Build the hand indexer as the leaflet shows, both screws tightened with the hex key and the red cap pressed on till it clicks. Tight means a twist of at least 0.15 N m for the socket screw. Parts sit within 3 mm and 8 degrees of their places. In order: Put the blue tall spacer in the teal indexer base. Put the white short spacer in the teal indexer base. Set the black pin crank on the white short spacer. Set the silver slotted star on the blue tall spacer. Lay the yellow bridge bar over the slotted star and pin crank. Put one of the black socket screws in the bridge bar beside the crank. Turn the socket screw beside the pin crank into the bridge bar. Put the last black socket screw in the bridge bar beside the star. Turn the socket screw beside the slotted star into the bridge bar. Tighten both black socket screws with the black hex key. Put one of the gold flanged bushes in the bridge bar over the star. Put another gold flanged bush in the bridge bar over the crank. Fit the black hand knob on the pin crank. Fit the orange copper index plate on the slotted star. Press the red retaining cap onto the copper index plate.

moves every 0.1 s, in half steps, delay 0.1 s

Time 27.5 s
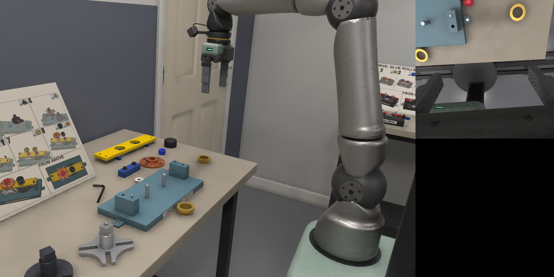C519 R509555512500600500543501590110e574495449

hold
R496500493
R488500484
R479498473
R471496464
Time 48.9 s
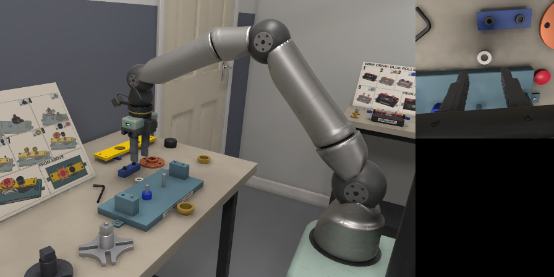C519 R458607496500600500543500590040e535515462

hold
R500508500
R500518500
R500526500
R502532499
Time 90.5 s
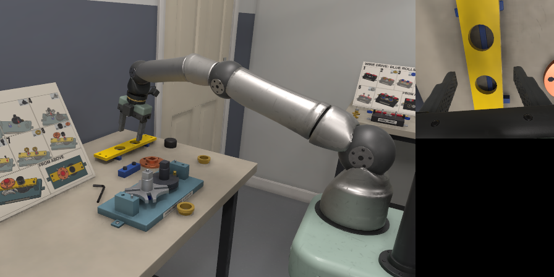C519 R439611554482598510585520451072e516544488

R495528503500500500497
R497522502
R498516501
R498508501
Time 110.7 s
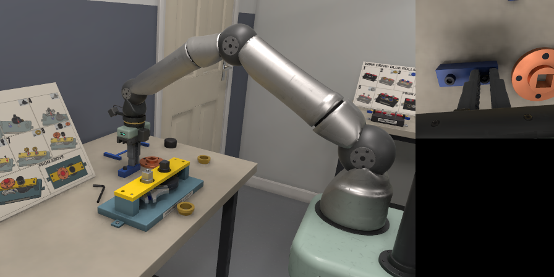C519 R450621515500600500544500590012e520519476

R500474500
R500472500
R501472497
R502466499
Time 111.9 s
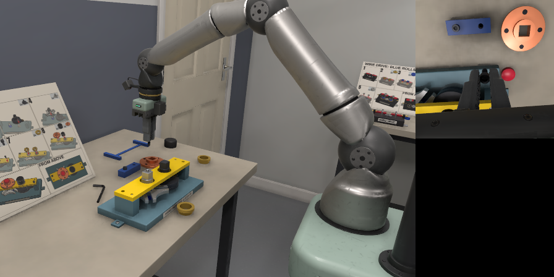C519 R462597510499600500544500590012e534499468

R551498476
R554498477
R555498476
R555498476
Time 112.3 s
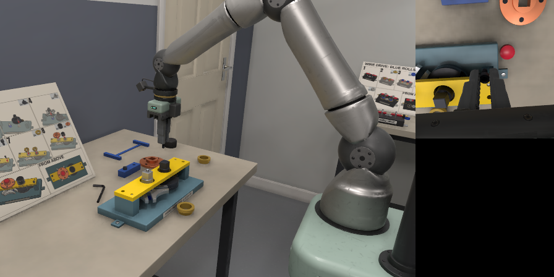C519 R475596504499600500544500590012e542491464

R554498477
R547504481
R536510485499500498500
R518508491
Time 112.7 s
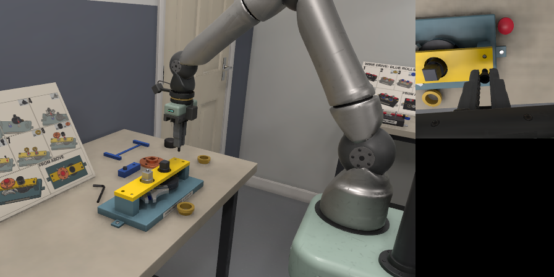C519 R487596499499600500544500590012e550485460

R505502497
hold
hold
R500504500
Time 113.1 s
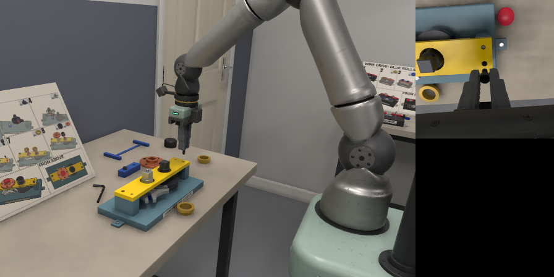C519 R489597498500600500544500590012e551484460

R500508500
R500512500
R500514500
R500514500
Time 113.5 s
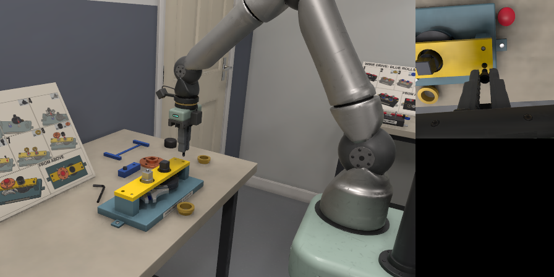C519 R490600498500600500544500590012e550485460

R501514502
R501512502
R500510500
hold
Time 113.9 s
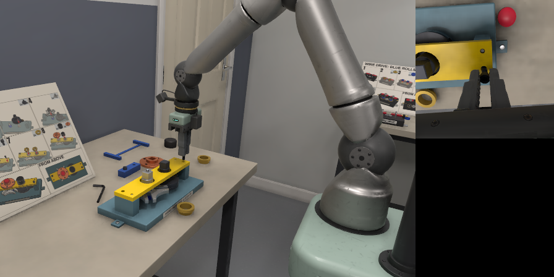C519 R490602498500600500544500590012e549486461

hold
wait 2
R500502500
R499502498
R499502498
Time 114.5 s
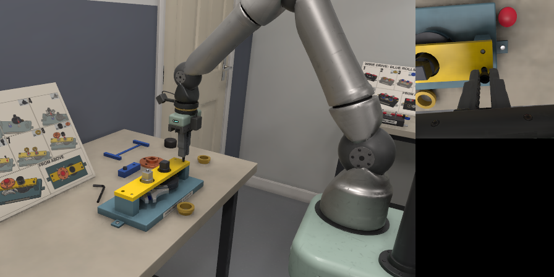C519 R490603498500600500544500590012e549486461

R500502500
R502504499
hold
R500502500
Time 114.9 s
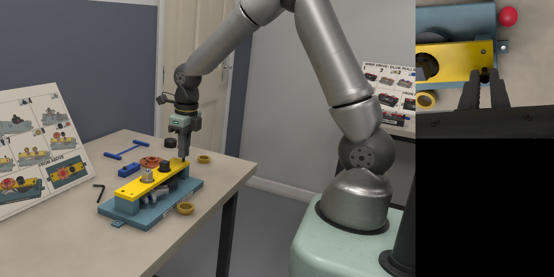C519 R490604498500600500544500590012e548486461

R500502500
R500502500
R500504500
R500504500
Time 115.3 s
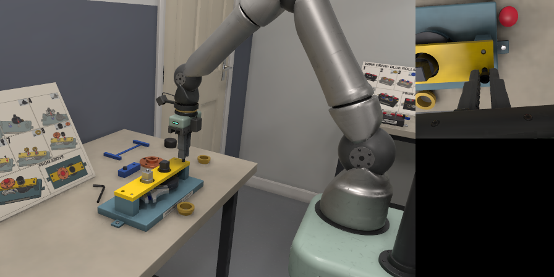C519 R490604498500600500544500590012e548486461

hold
R500502500
hold
R500502500
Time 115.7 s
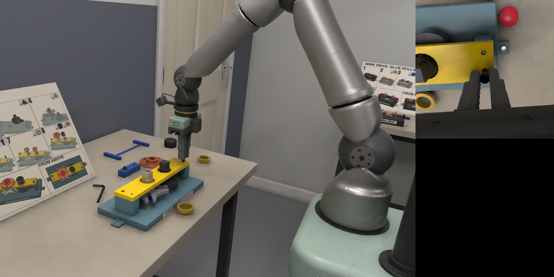C519 R490605498500600500544500590012e548487462

R500502500
R500504500
hold
R500502500
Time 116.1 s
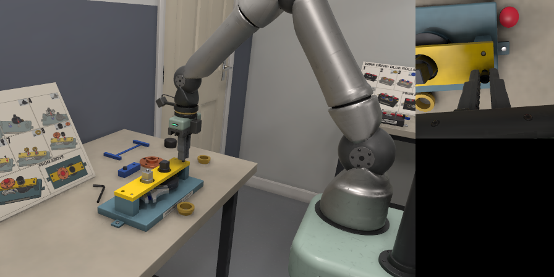C519 R490605498500600500544500590012e548487462

R500502500
R500502500
R500502500
R500504500
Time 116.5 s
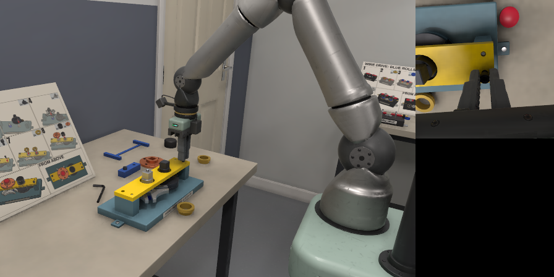C519 R490606498500600500544500590012e547487462

hold
R502502499
R502504499
hold
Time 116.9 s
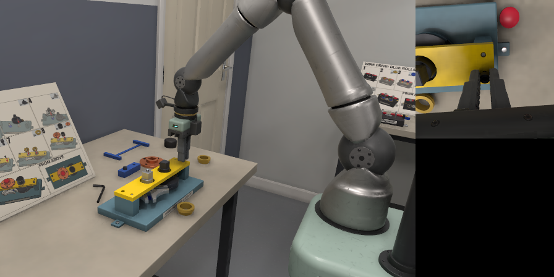C519 R490606498500600500544500590012e547487462

R500500500500500500500
hold
hold
hold
hold
hold
R502500499500500500508
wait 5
R500500500
hold
hold
R500500500500506500500
R500500500500518500500
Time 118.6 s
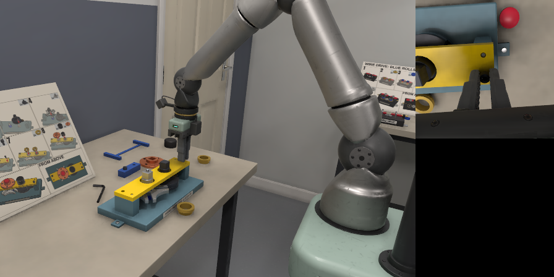C519 R489606498500600500544500590012e547487462

R500500500500528500500
R500500500500530500500
R500500500500530500500
R500500500498530501500
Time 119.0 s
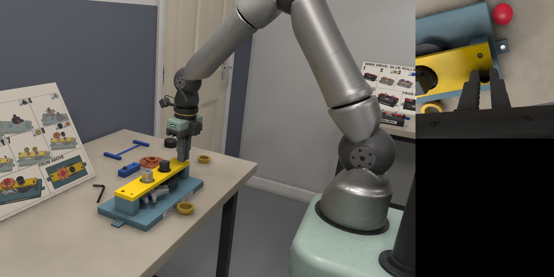C519 R490606498500600500559500581012e546487461

R500500500500530500500
R500500500500530500500
R500500500500530500500
R500500500500530500500
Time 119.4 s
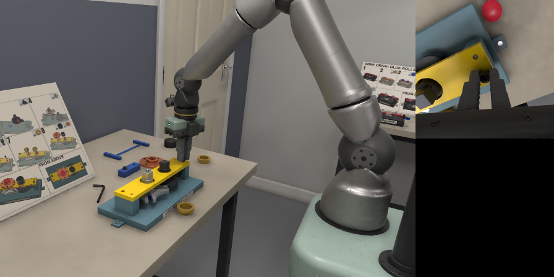C519 R490606498500600500575500567012e545487459

R500500500500530500500
R500500500500530500500
R500500500500530500500
R500500500500528500500
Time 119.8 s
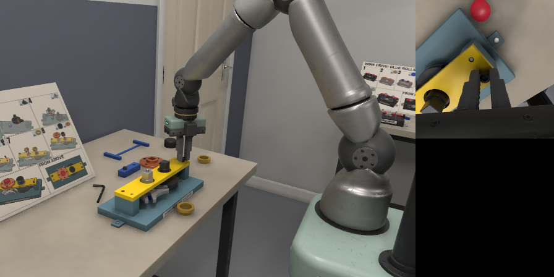C519 R490606498499600500589501545012e544488458

R500500500500528500500
R500500500500530500500
R500500500500530500500
R500500500500530500500
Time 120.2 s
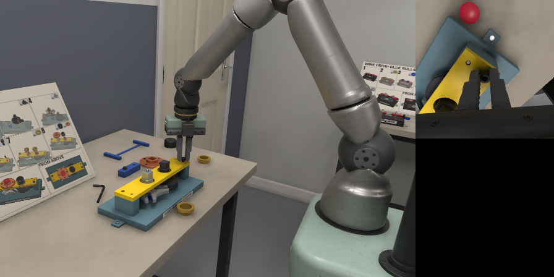C519 R490606498499600500597501523012e543488456

R500500500500522500500
R500500500500510500500
hold
hold
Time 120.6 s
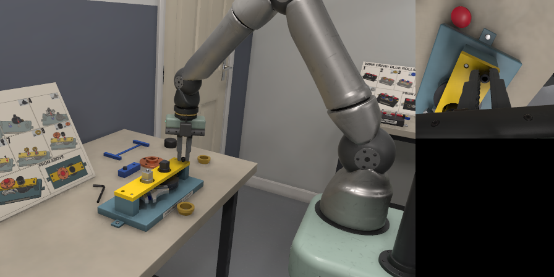C519 R490606498499600500600501507012e543488455

R500500500500518500500
R500500500500548500500
R502500499500568500500
R502500499500574500500
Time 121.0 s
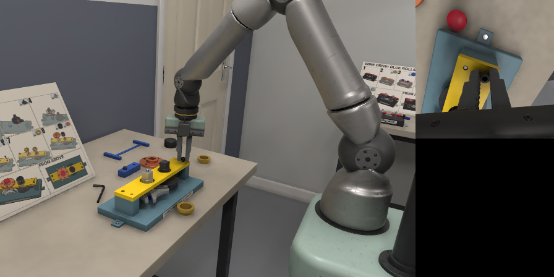C519 R490606498500600500599500490012e542488454

R500500500499574498500
R500500500499576498500
R500500500500576500500
R500500500501574502500
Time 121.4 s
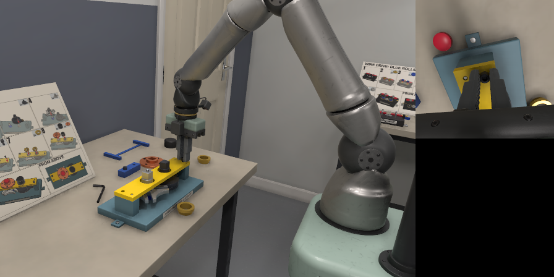C519 R490607497500600500582500443012e539489450

R500500500500574500500
R500500500500574500500
R500500500500574500500
R500500500500574500500
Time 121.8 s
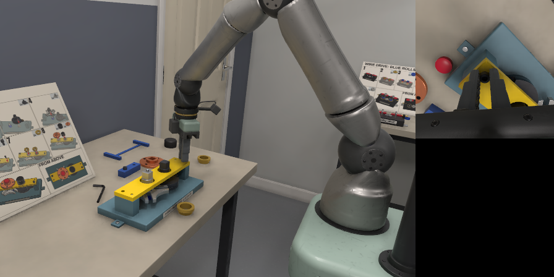C519 R490607497500600500530500405012e536490446

R500500500502574499500
R500500500502576499500
R500500500500576500500
R500500500500574500500
